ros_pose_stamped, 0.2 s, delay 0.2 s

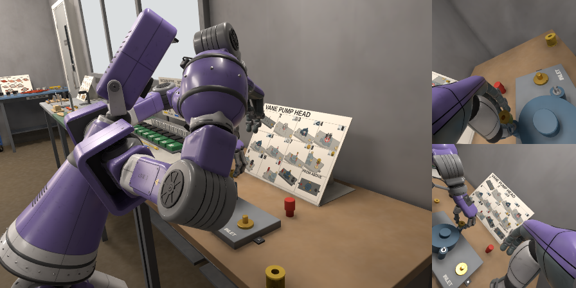R 332 -300 322, 0 0 -100, 91 42 0, 52, tips 15 13 124, 23 80 125, 6 81 125, -10 40 66. L 416 -77 124, 0 0 -100, -51 86 0, 19, tips 16 -31 124, 24 -65 125, 6 -66 125, -11 -43 56. Base. Camera -54 -909 517, 43 85 -30, 88 -47 -7
right_pose: {position: {x: 0.3322, y: -0.2996, z: 0.3216}, orientation: {x: 0.537, y: 0.844, z: 0.001, w: 0.002}}
right_gripper: {position: 0.0523}
right_thumb: {thumb_x: 0.0151, thumb_y: 0.0132, thumb_z: 0.1244}
right_index: {index_x: 0.0231, index_y: 0.0803, index_z: 0.1254}
right_middle: {middle_x: 0.0057, middle_y: 0.0806, middle_z: 0.1255}
right_ring: {ring_x: -0.0098, ring_y: 0.0403, ring_z: 0.0658}
left_pose: {position: {x: 0.4165, y: -0.0768, z: 0.1245}, orientation: {x: -0.263, y: 0.965, z: -0.001, w: 0.002}}
left_gripper: {position: 0.0194}
left_thumb: {thumb_x: 0.0156, thumb_y: -0.0314, thumb_z: 0.1239}
left_index: {index_x: 0.0238, index_y: -0.0652, index_z: 0.1249}
left_middle: {middle_x: 0.0062, middle_y: -0.0664, middle_z: 0.1248}
left_ring: {ring_x: -0.0107, ring_y: -0.0426, ring_z: 0.0558}
base: {forward: 0.0000, left: 0.0000, turn_left: 0.000}

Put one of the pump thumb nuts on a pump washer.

right_pose: {position: {x: 0.3322, y: -0.2997, z: 0.3216}, orientation: {x: 0.537, y: 0.844, z: 0.001, w: 0.002}}
right_gripper: {position: 0.0527}
right_thumb: {thumb_x: 0.0154, thumb_y: 0.0124, thumb_z: 0.1245}
right_index: {index_x: 0.0232, index_y: 0.0804, index_z: 0.1254}
right_ring: {ring_x: -0.0098, ring_y: 0.0407, ring_z: 0.0653}
left_pose: {position: {x: 0.4186, y: -0.0739, z: 0.1233}, orientation: {x: -0.262, y: 0.965, z: -0.008, w: 0.008}}
left_gripper: {position: 0.0046}
left_thumb: {thumb_x: 0.0165, thumb_y: -0.0454, thumb_z: 0.1196}
left_index: {index_x: 0.0226, index_y: -0.0586, index_z: 0.1230}
left_middle: {middle_x: 0.0062, middle_y: -0.0586, middle_z: 0.1219}
left_ring: {ring_x: -0.0102, ring_y: -0.0424, ring_z: 0.0561}
